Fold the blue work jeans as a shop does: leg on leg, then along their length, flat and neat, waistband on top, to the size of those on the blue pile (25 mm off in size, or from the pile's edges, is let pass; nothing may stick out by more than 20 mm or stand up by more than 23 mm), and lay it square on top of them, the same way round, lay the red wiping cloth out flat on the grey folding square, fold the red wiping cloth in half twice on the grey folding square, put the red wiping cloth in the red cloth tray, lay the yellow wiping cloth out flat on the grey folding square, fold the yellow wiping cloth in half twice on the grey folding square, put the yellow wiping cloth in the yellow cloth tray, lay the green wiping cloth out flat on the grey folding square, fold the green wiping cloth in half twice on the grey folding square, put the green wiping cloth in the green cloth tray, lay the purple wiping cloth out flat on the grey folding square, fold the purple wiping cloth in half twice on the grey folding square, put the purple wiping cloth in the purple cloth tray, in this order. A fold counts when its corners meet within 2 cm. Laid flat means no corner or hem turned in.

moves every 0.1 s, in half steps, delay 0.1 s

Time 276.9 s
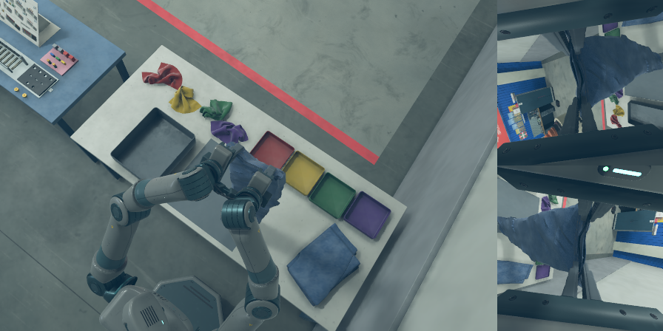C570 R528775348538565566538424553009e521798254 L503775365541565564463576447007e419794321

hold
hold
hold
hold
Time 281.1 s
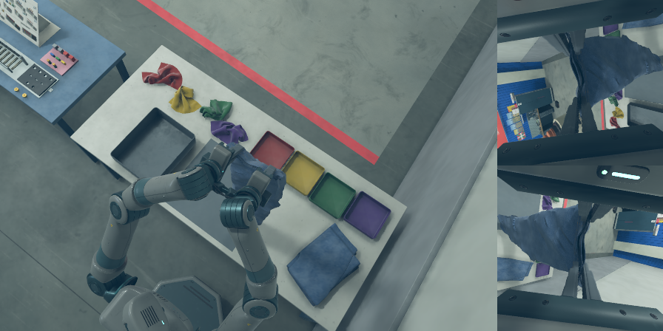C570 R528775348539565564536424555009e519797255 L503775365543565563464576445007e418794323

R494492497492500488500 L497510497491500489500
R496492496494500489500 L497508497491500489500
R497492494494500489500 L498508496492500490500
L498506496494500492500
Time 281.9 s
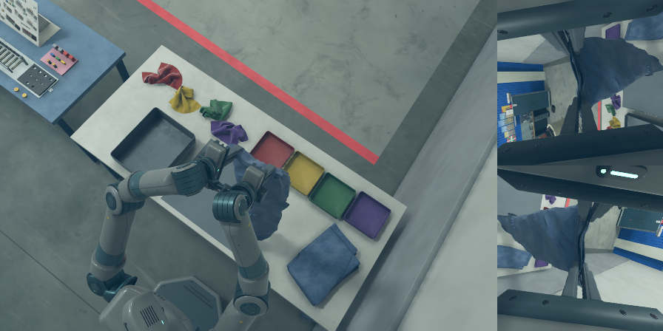C570 R528774348546566560528425560009e513795257 L503778365549565558472575440007e413797330

hold
hold
hold
hold
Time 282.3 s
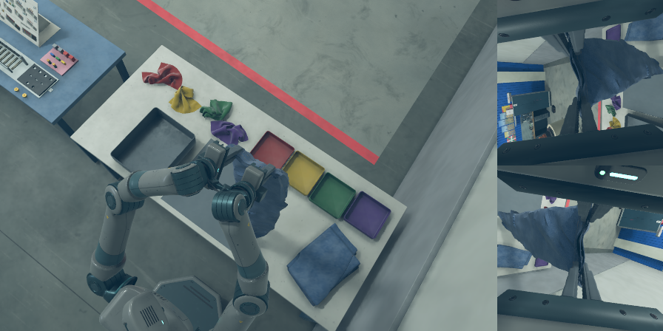C570 R528774348546566560528425560009e513795257 L503778365549565558472575440007e413797330

L497498494
L495498493
hold
hold
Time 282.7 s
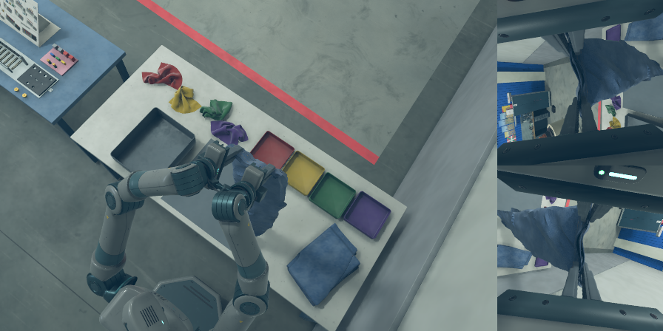C570 R528774348546566560528425560009e513795257 L503778365549565558472575440007e413797330

hold
hold
hold
hold
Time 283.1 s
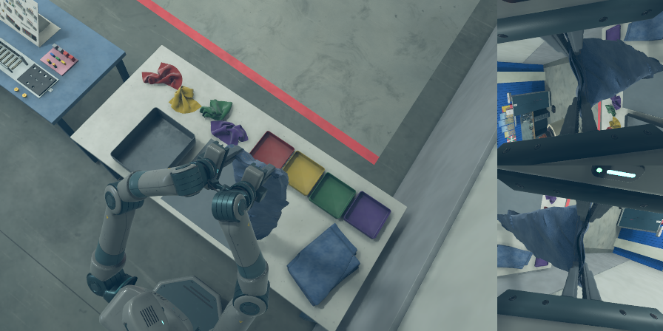C570 R528774348546566560528425560009e513795257 L503778365549565558472575440007e413797330

hold
hold
hold
hold
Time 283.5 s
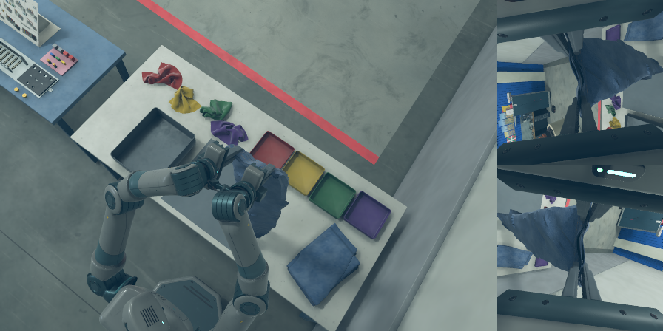C570 R528774348546566560528425560009e513795257 L503778365549565558472575440007e413797330

hold
hold
hold
hold
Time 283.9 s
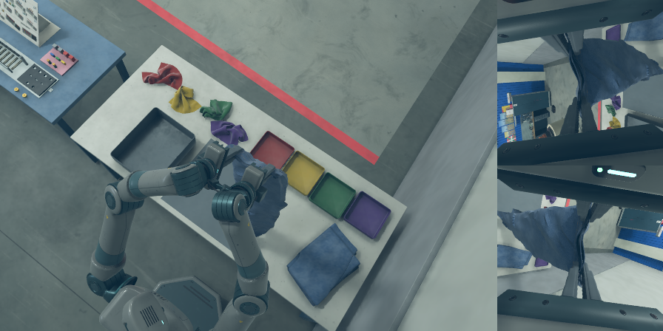C570 R528774348546566560528425560009e513795257 L503778365549565558472575440007e413797330

hold
hold
hold
hold
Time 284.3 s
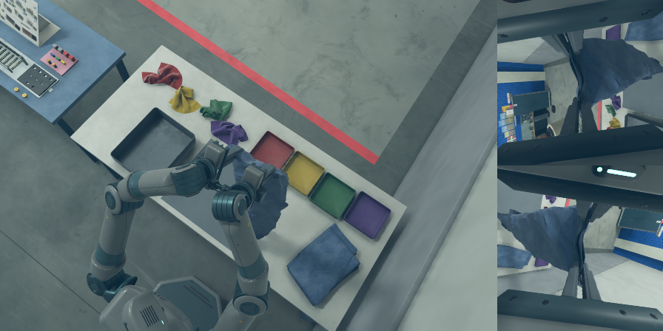C570 R528774348546566560528425560009e513795257 L503778365549565558472575440007e413797330

hold
hold
hold
hold
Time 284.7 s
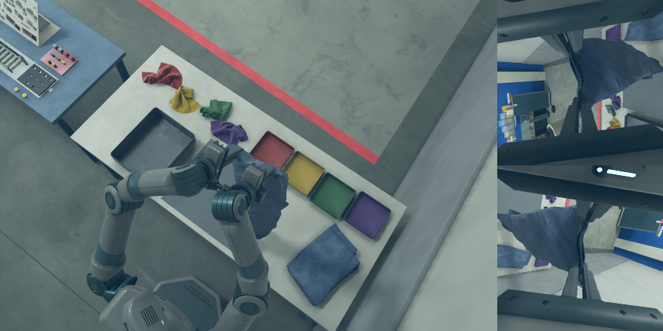C570 R528774348546566560528425560009e513795257 L503778365549565558472575440007e413797330

hold
hold
hold
hold
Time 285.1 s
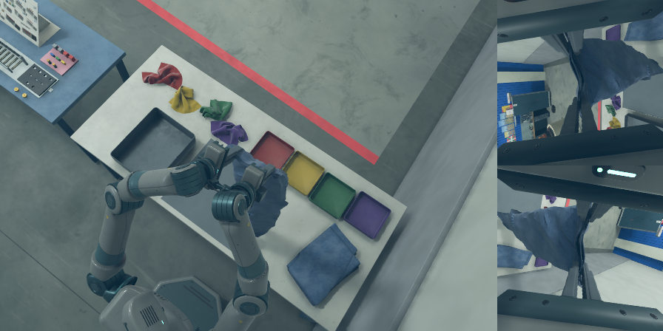C570 R528774348546566560528425560009e513795257 L503778365549565558472575440007e413797330

hold
hold
hold
hold
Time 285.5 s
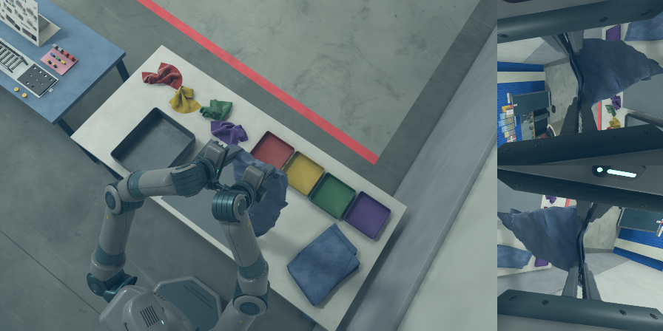C570 R528774348546566560528425560009e513795257 L503778365549565558472575440007e413797330

hold
hold
hold
hold
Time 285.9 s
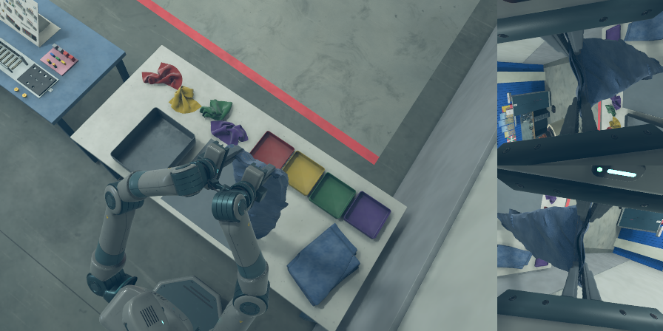C570 R528774348546566560528425560009e513795257 L503778365549565558472575440007e413797330

hold
hold
hold
hold
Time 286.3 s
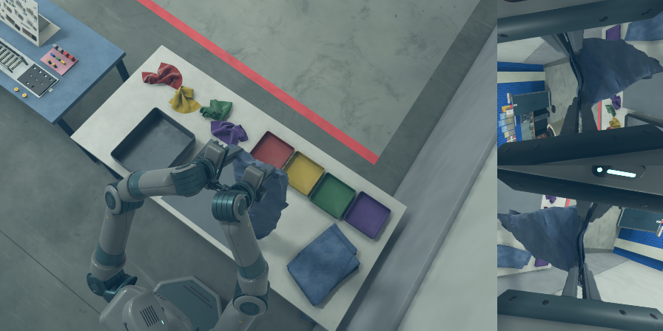C570 R528774348546566560528425560009e513795257 L503778365549565558472575440007e413797330

hold
hold
hold
hold
